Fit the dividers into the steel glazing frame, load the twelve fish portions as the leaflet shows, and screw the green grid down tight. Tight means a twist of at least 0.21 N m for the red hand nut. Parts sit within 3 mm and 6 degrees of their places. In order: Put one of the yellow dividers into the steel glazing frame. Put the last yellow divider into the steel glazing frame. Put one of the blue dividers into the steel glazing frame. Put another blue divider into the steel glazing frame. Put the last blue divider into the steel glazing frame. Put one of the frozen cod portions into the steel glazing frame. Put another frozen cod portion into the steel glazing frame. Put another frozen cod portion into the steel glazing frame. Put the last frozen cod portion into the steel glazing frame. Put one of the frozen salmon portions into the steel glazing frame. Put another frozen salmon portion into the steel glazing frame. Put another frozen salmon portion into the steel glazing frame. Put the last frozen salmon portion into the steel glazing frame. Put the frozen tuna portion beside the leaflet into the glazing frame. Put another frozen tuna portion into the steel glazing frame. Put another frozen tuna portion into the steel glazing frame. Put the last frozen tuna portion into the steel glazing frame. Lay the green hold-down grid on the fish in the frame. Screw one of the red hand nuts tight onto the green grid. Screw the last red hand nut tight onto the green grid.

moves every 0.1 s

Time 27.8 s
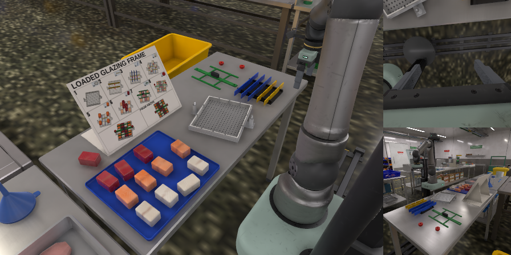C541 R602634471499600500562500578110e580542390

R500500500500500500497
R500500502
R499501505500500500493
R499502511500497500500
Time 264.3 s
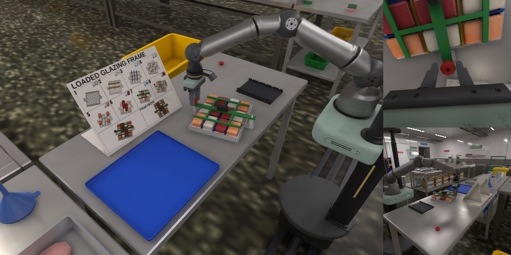C541 R501676499501600500459501409037e588593505

R500500500500472500500
R500500499500481500500
R500500499500490500500
hold
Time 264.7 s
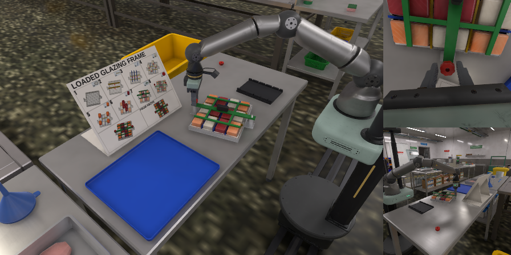C541 R501676499501600501483501402037e589593507

hold
hold
R500499500500500500497
hold
R499500500500500500497
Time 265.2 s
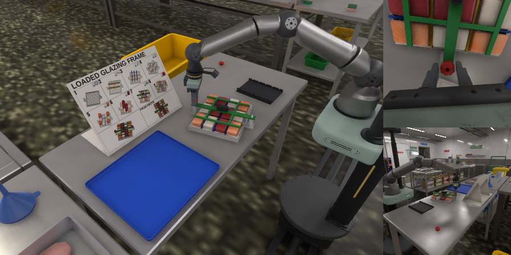C541 R501676499501600501483501402031e589593507

hold
R500500500500501500497
hold
R501500500500500500497
hold
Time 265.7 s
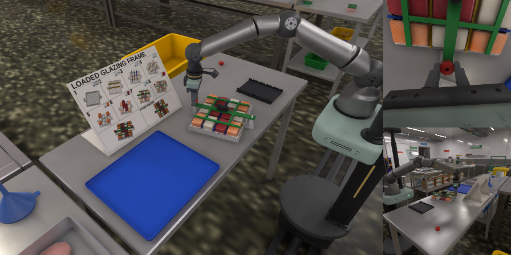C541 R501676498500600500482501402027e589594507

R500500501500500500497
hold
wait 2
R500501501500507500500
R500502501500515500500
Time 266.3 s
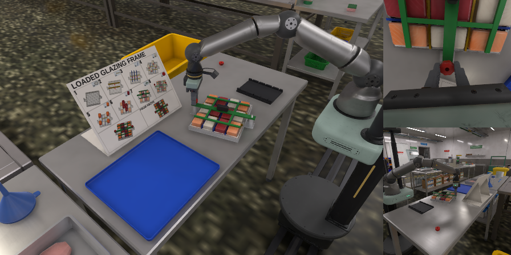C541 R501676498501600500475500403027e588594507

R500503501500524500500
R501503501500532500500
R500503501500540500500
R500503501500547500500
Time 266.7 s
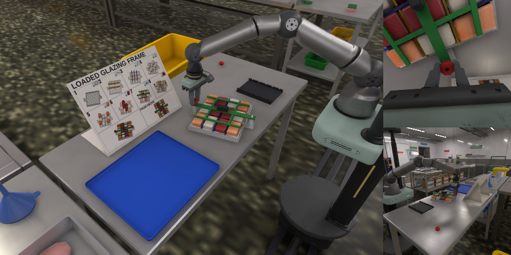C541 R501676499501600500430500429027e588593504

R500503501500551500500
R501503501500552500500e499496486
R501503501500552500500
R501503501500552499500
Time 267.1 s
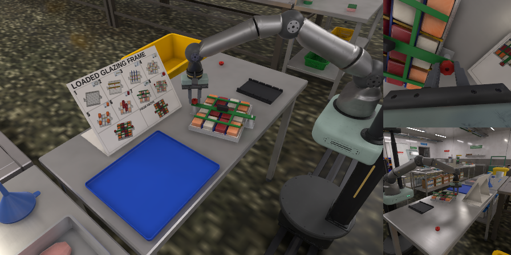C541 R502676498500600499400500500027e588591499

R501503502500552499500
R501502502500552500500
R501502502500552500500
R501502502500553499500
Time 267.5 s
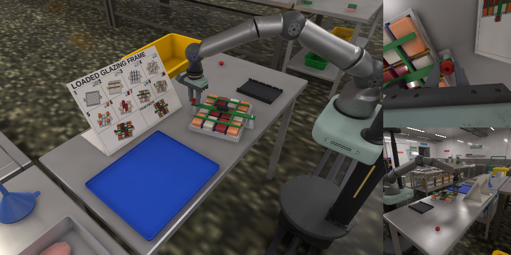C541 R502676498499600499429500571027e588590495

R501503502500553499500
R501503502500552499500
R501503502500552499500
R501502502501552499500
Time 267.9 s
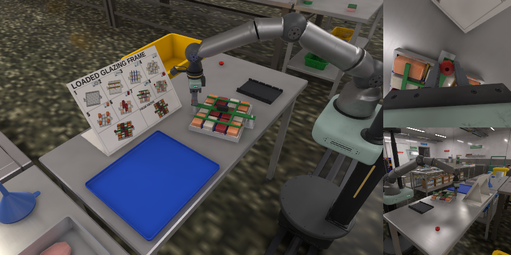C541 R502676497499600499501501600027e588590490

R501502502501552499500
R501502502500552500500
R501502502500552500500
R501502502500553499500
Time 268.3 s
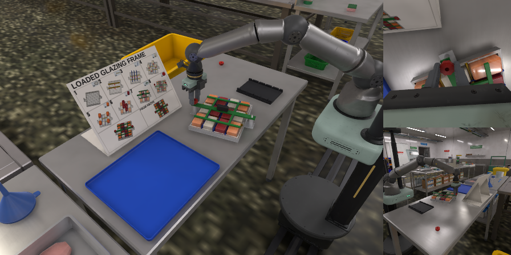C541 R501676497499600500572501570027e587591486

R501502501500552499500
R500502501500552500500
R500502501500552500500
R500502501500553499500
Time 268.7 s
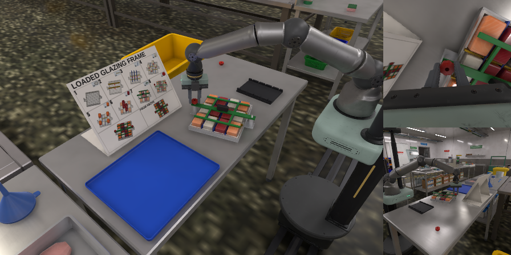C541 R501676498499600500600501498027e587592482

R500502501500553499500
R501502501500552500500
R501502501501552500500e498505486
R501502501500552500500
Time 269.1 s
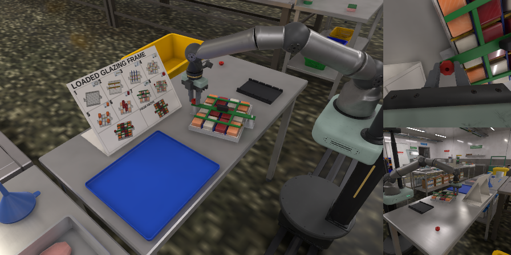C541 R501676498500600501569501427027e586594477

R500502501500551500500
R500502501500550499500
R500502501500544499500
R500502501501536500500
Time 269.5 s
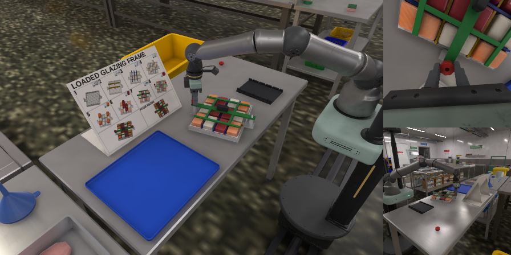C541 R501677498500600500506500400027e586596474

R500502501501527500500
R500502501500519500500
R500502501500511500500
hold
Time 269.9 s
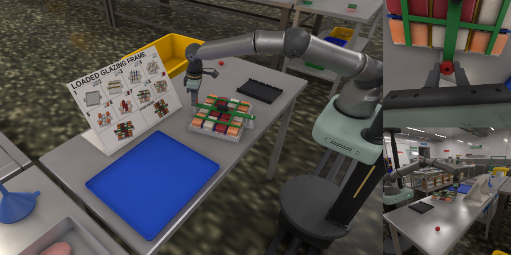C541 R501677498500600500482500402027e586596472

hold
R500502501500500500510
hold
hold
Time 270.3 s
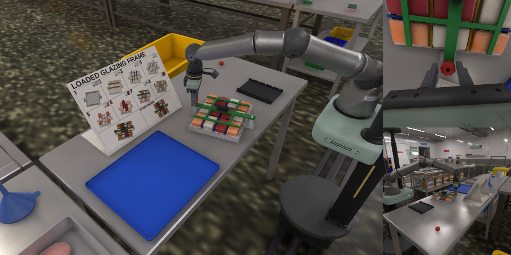C541 R501677499500600500482500402037e586597472

hold
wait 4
R499500499
hold
hold
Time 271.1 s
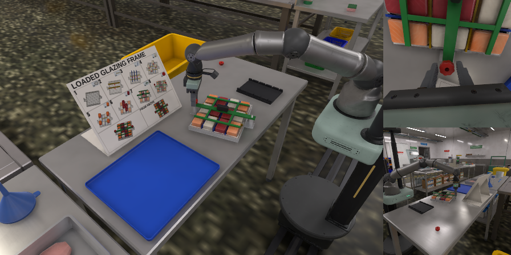C541 R501677498500600500482500402037e585597472

hold
R501500500500492500500
R501500500500484500500
R500499500500476500500
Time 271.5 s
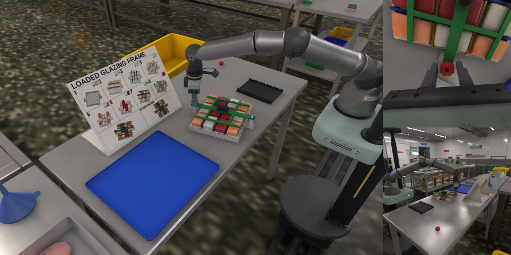C541 R501677498500600500499500400037e586596472

R499500501501468500500
R499500500500459500500
R500499500500452500500
R500499501500449500500
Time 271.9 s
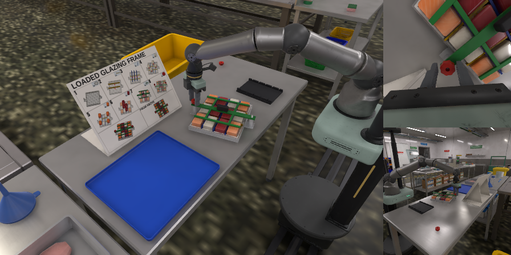C541 R501677498500600501560501420037e586595476

R500500499500449500500e501497506
R500500500500450500500
R500500500500449500500
R500500500500449500500
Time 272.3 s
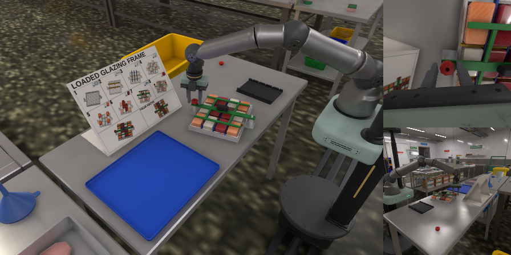C541 R500677498499600501599501486037e586593479

R500500500500450500500
R500500500500450500500
R500500501500449500500
R500499500500449500500
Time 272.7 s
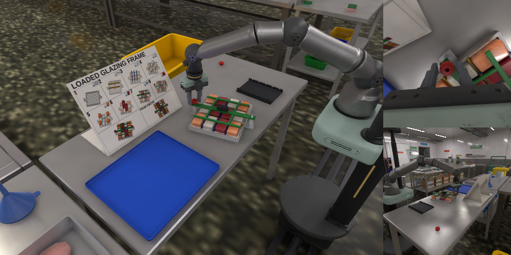C541 R501677497499600500580501560037e587592484

R500499500500449500500
R500500499500449500500
R500500499500449500500
R501500500501450500500
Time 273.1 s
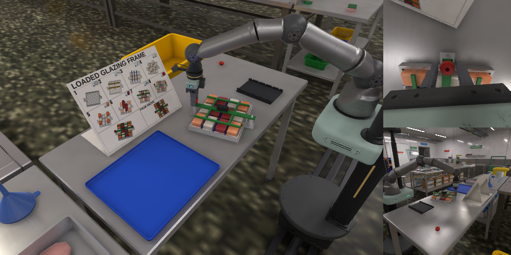C541 R502677497499600500515501599037e587591489

R500500501501450500500
R500500501500449499500
R501501501500449499500e500501508
R501501500500449500500
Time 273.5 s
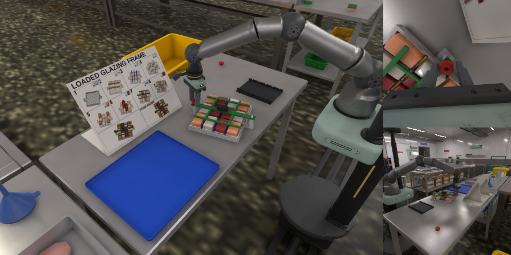C541 R502677498500600500441500580037e588591493

R500501499500449500500
R499501501500449500500
R499500500500449500500
R500499500500450500500
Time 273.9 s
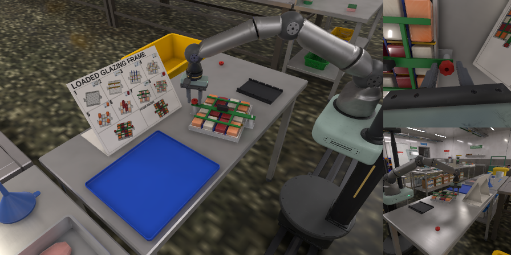C541 R502677498500600500401500515037e588591497

R500500500500450500500
R500500500500449500500
R500500500500449500500
R500500500500449500500
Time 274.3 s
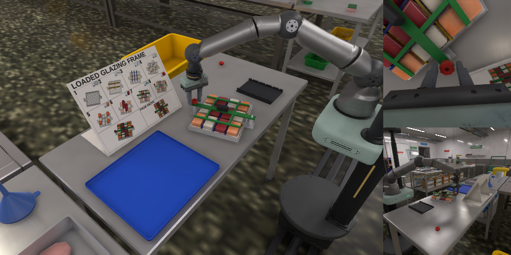C541 R501677499501600500419500441037e588592502

R500500500500450500500
R500500500500456500500
R500500500500464500500
R500499500500473500500
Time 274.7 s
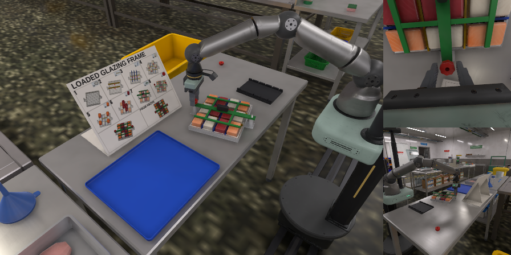C541 R501677499501600501469501405037e588594506

R500499500500481500500
R500500499500490500500
hold
R500500500
hold
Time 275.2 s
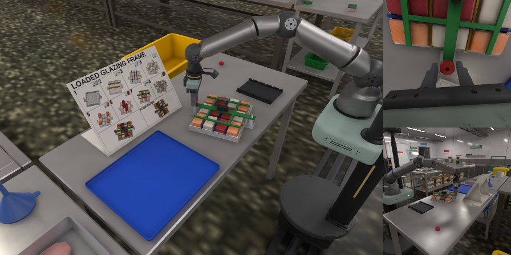C541 R501677499500600501482501402037e588594507

R500500500500500500497
hold
R500500500500500500497
R500500500500500500497
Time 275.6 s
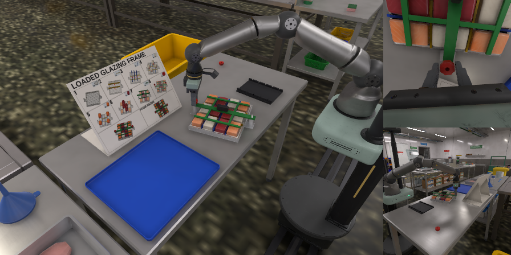C541 R501677499501600501482501402031e588594507

R500500500500500500497
R500500500500500500497
R500500500500500500497
R500500500500500500497
hold
R500500500500500500497
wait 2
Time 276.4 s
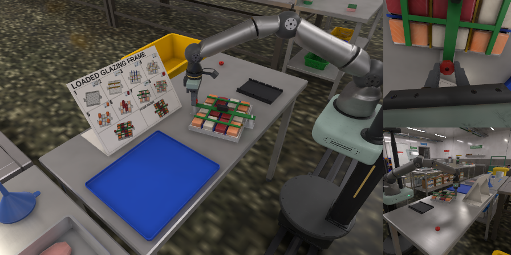C541 R501677499501600501482501402027e588594507

R500501500500507500500
R500501500500516500500
R500502500500524500500
R501502500500531500500
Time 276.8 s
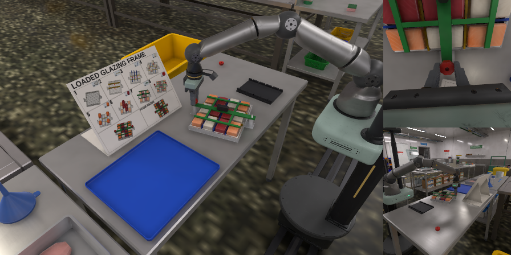C541 R501677499501600500461501408027e588593506

R501502500500540500500
R501502499500547500500
R501502499500550500500
R501502499500551500500
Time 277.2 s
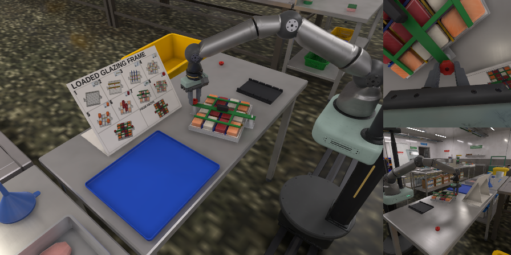C541 R501677499500600500412500453027e588592502

R500502499500552500500
R500502499500552500500
R500502500500552500500e499498487
R500502500500552500500
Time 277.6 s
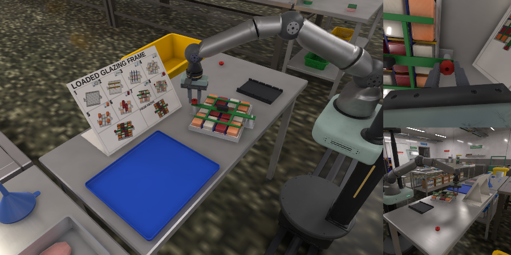C541 R502677498500600500404500529027e588591497

R500502500500552500500
R499501500500552500500
R499502500500552500500
R499502500500551501500
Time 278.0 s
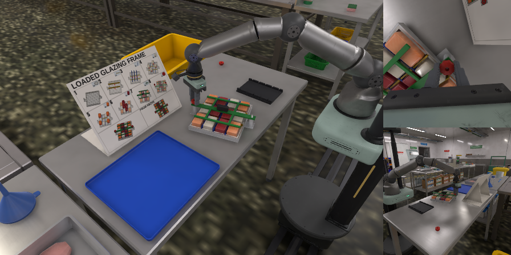C541 R502677498500600499454501589027e587591492

R499502501500551501500
R499501501500552500500
R499501501500552500500
R499501501500552500500
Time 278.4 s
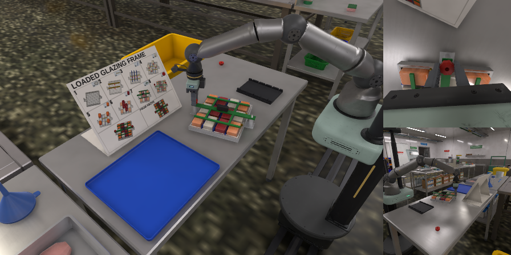C541 R502677497499600500530501595027e587591488

R499501501500552500500
R499501501501552500500
R499501501501551500500
R499501501500552500500
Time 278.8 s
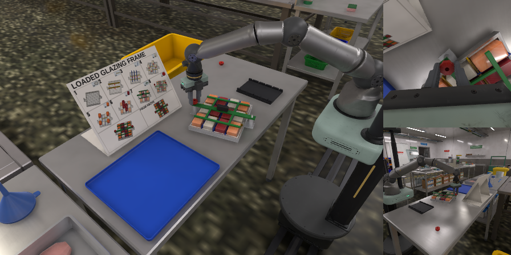C541 R501677497500600500589500546027e587592484

R499501501500552500500e500504486
R500501501501551500500
R500500501501552500500
R500500501500552500500
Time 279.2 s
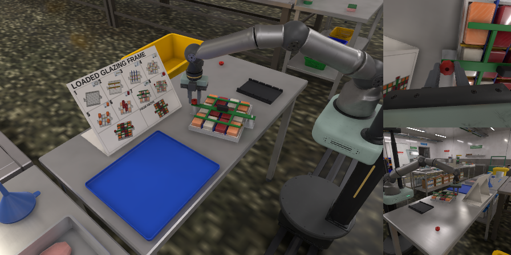C541 R501677498500600501595500468027e586593479

R500500501500551500500
R500500501501551500500
R500500501501551500500
R500500501500549500500
